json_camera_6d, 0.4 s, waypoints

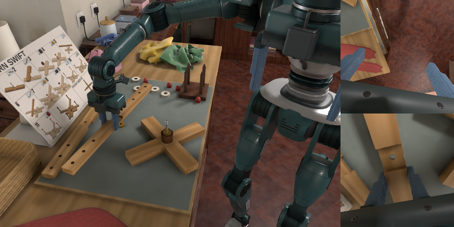R -199 36 919, -1 80 60, 92 24 -30, 35. L 185 -27 421, 0 80 59, 74 40 -54, 110. Base. Camera 645, 0 -80 -59
{"right": {"position": [-0.199, 0.036, 0.919], "rotation": [0.385, -0.549, 0.742, 0.923, 0.239, -0.302], "gripper": 0.035}, "left": {"position": [0.185, -0.027, 0.421], "rotation": [0.671, -0.442, 0.595, 0.741, 0.397, -0.541], "gripper": 0.110}, "base": [0.000, 0.000, 0.000]}

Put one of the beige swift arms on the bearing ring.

{"right": {"position": [-0.070, 0.005, 0.844], "rotation": [0.770, -0.384, 0.510, 0.638, 0.459, -0.618], "gripper": 0.000}, "left": {"position": [0.186, -0.027, 0.421], "rotation": [0.671, -0.441, 0.595, 0.741, 0.397, -0.542], "gripper": 0.110}, "base": [0.000, 0.000, 0.000]}
